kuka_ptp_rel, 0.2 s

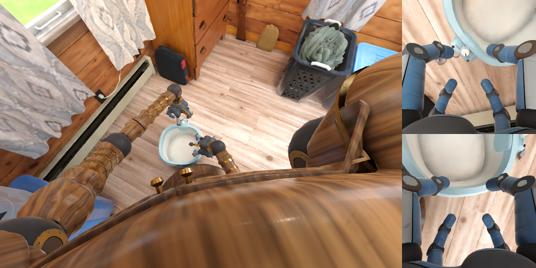R joints -1 -31 -8 112 1 -56 76, 400 -134 280, 41 14 -90, 36 -93 2, 95, tips 0 -60 179, 55 0 179, 0 55 179, -55 0 179. L joints 7 38 -70 61 37 -79 30, 647 -51 305, -1 0 -100, -94 34 1, 87, tips 0 56 179, 50 0 179, 0 -51 179, -50 0 179. Torso joints 66. Camera 88 -19 1285, 36 -12 -92, -32 -95 0

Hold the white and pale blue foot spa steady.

R: PTP_REL {A1 -0.47, A2 -0.29, A3 0.10, A4 -1.42, A5 0.16, A6 2.85, A7 -1.01}
R: GRIP(86.8)
R: SET_thumb({thumb_x 0.0, thumb_y 8.4, thumb_z 0.8})
R: SET_index({index_x 2.3, index_y 0.0, index_z -0.2})
R: SET_middle({middle_x 0.0, middle_y 2.3, middle_z -0.2})
R: SET_ring({ring_x -2.4, ring_y 0.0, ring_z -0.2})
L: PTP_REL {A1 -1.82, A2 0.37, A3 0.60, A4 -2.92, A5 0.48, A6 1.84, A7 -0.45}
L: GRIP(73.9)
L: SET_thumb({thumb_x 0.0, thumb_y -1.9, thumb_z -2.0})
L: SET_index({index_x -10.9, index_y 0.0, index_z -3.0})
L: SET_middle({middle_x 0.0, middle_y 10.9, middle_z -3.0})
L: SET_ring({ring_x 10.9, ring_y 0.0, ring_z -3.0})
